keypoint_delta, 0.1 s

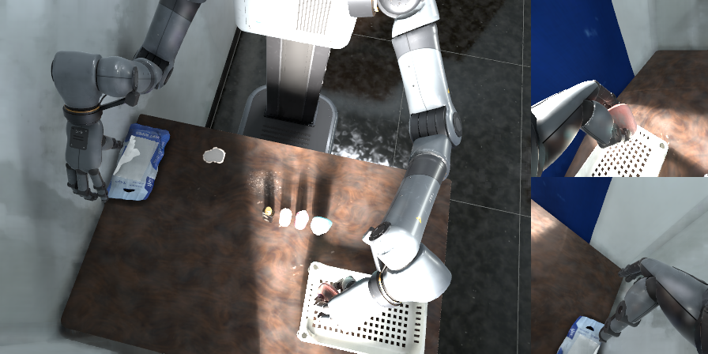R -335 771 292, 0 100 0, -23 0 -97, 96, tips 17 -13 122, 29 106 124, 6 107 125, -18 107 121. L 125 827 40, -19 96 19, 71 0 70, 23, tips 17 -21 124, 25 -61 125, 6 -60 125, -13 -42 57. Camera 1019, 0 94 34, 100 0 0

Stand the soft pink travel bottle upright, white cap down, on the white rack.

R500500500 L549501486486501486509500504t501488498i499506498m500506498r500501501
